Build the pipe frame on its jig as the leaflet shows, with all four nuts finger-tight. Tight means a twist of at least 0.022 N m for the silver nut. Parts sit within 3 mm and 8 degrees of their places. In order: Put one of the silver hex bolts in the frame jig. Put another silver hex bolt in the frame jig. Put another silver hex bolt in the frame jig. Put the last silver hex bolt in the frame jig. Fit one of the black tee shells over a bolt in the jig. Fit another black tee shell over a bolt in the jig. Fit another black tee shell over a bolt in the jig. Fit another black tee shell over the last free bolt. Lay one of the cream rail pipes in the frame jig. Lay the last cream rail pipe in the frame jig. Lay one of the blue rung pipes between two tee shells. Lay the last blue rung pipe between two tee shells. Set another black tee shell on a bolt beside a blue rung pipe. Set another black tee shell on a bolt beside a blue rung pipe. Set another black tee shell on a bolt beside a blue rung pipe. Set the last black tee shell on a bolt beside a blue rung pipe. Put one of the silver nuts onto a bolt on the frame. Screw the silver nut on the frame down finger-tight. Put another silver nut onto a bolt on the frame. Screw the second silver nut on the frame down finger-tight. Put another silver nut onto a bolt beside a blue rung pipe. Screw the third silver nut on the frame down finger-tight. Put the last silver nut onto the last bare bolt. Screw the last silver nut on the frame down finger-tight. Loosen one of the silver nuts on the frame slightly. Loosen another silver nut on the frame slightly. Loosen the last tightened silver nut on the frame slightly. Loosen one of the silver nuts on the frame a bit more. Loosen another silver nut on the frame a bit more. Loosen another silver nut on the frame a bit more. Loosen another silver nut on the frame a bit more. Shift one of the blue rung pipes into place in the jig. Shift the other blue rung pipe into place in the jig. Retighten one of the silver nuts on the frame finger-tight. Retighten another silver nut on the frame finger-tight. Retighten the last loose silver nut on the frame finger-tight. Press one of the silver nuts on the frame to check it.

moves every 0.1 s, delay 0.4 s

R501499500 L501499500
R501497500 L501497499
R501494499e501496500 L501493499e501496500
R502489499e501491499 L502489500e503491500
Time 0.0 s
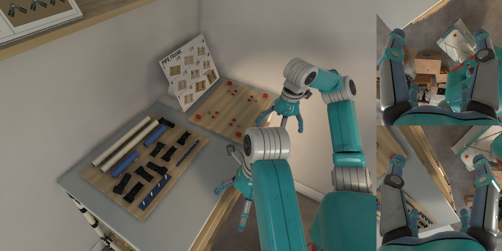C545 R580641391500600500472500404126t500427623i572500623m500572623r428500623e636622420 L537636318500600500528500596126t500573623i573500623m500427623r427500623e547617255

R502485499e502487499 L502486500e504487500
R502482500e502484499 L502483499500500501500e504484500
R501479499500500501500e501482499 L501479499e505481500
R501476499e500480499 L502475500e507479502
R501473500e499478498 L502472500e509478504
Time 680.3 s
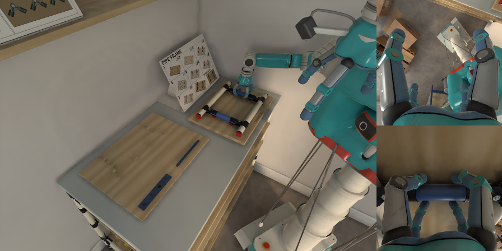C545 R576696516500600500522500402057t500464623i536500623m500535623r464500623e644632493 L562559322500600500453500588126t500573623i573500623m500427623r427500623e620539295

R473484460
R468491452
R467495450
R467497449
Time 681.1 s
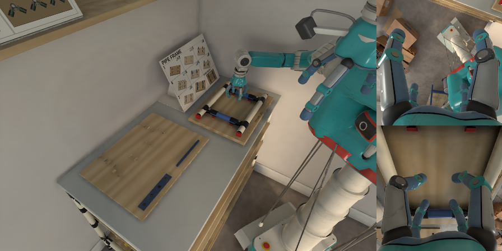C545 R557683487500600500522500402057t500464623i536500623m500535623r464500623e629635495 L562559322500600500453500588126t500573623i573500623m500427623r427500623e620539294

R486511479
R494510490
R499504497
hold
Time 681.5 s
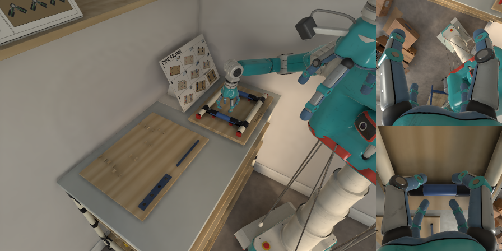C545 R546685469500600500522500403057t500464623i536500623m500535623r464500623e616637495 L562559322500600500453500588126t500573623i573500623m500427623r427500623e620539295

hold
hold
R501508500
R501518500
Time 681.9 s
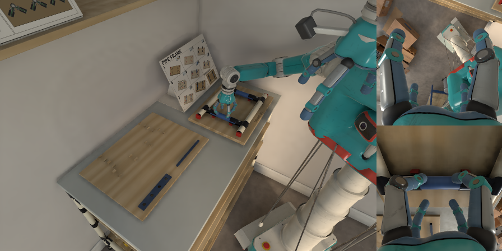C545 R544688465500600500522500402057t500464623i536500623m500535623r464500623e611640492 L562559322500600500453500588126t500573623i573500623m500427623r427500623e620539295

R501518500
R500513500
R500507500
hold
hold
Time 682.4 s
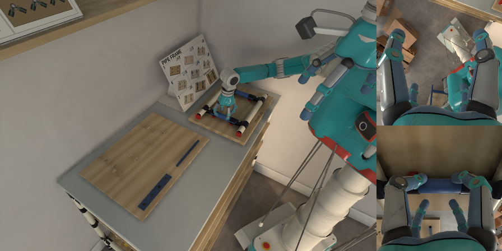C545 R544694465500600500522500402057t500464623i536500623m500535623r464500623e612642491 L562559322500600500453500588126t500573623i573500623m500427623r427500623e620539295

hold
Rt500505500i495500500m500495500r505500500
hold
Rt500505500i495500500m500495500r505500500
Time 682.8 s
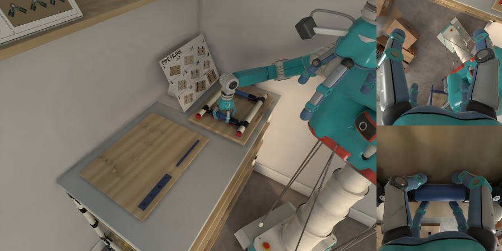C545 R544697465500600500522500402057t500465623i536500623m500535623r464500623e612642490 L562559322500600500453500588126t500573623i573500623m500427623r427500623e620539295

Rt500505500i495500500m500495500r505500500
Rt500505500i495500500m500495500r505500500
Rt500505500i495500500m500495500r505500500
Rt500499500i495500500m500495500r505500500
Rt500501500i499500500m500499500r501500500
Rt500506498i493500497m500493497r506500498
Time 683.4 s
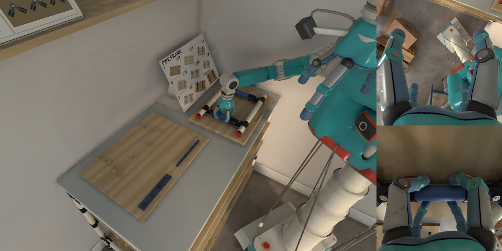C545 R544697465500600500522500402044t500471623i530500623m500529623r470500623e612642491 L562559322500600500453500588126t500573623i573500623m500427623r427500623e620539295

Rt500511496i487500495m500487495r512500495
Rt500513495i482500493m500482493r517500493
Ri484500494
hold
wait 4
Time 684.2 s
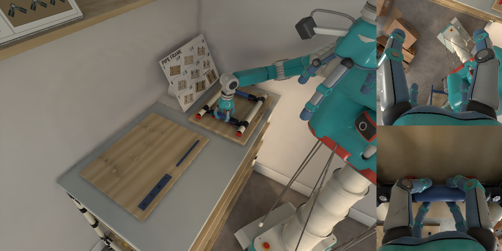C545 R544697465500600500522500402038t500475623i525500623m500526623r474500622e612642490 L562559322500600500453500588126t500573623i573500623m500427623r427500623e620539295

R501498500
R502498500
hold
R502497500
hold
R501498500
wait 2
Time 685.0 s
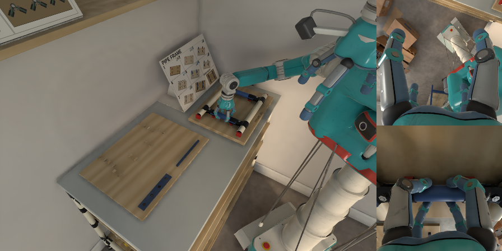C545 R544697465500600500522500402038t500475623i525500623m500526623r474500622e612642491 L562559322500600500453500588126t500573623i573500623m500427623r427500623e620539295

hold
Rt500505498i492500497m500492497r508500497
Rt500499500i499500500m500499500r501500500
Rt500498500i501500500m500501500r499500500
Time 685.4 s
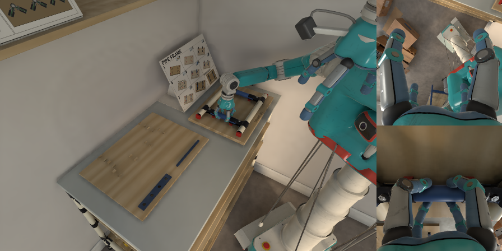C545 R544697465500600500522500402038t500475623i525500623m500526623r474500622e612642491 L562559322500600500453500588126t500573623i573500623m500427623r427500623e620539295

Rt500498500i503500500m500502500r497500500
Rt500497500i504500500m500503500r497500500
Rt500492500i509500500m500508500r492500500
Rm500509500r492500500
Rm500506500r494500500
Ri502500500r498500500
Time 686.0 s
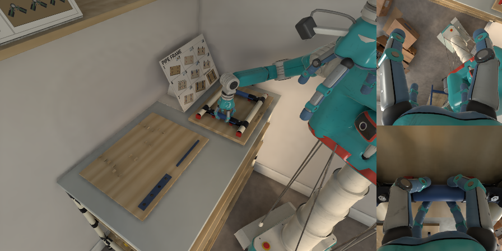C545 R544697465500600500522500402043t500472623i528500623m500528623r472500623e612642491 L562559322500600500453500588126t500573623i573500623m500427623r427500623e620539295

hold
R500493500
R500484500
R495477503
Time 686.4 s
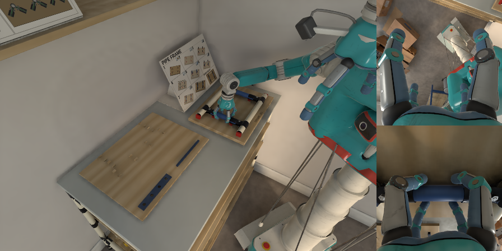C545 R544697465500600500522500402058t500464623i536500623m500536623r464500623e612642491 L562559322500600500453500588126t500573623i573500623m500427623r427500623e620539295

R486474509
R482477512
R485483511e487495501
R491489507
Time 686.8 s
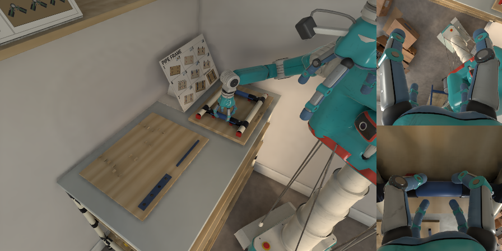C545 R543691465500600500522500402058t500464623i536500623m500536623r464500623e611640492 L562559322500600500453500588126t500573623i573500623m500427623r427500623e620539295

hold
hold
hold
hold
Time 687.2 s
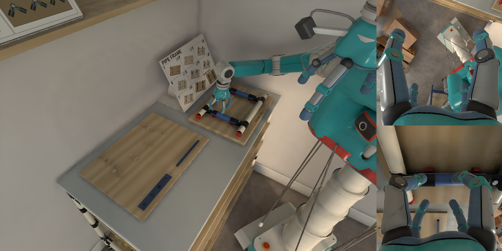C545 R537684469500600500522500402058t500464623i536500623m500536623r464500623e605638493 L562559322500600500453500588126t500573623i573500623m500427623r427500623e620539295

hold
R501499500
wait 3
Rt500498501i503500501m500502500r497500501
Rt500489503i514500502m500510502r484500502
Rt500476503i538500499m500523503r461500498
Rt500471500i550500490m500531500r449500489
Rt500476498i542500486m500527498r462500489
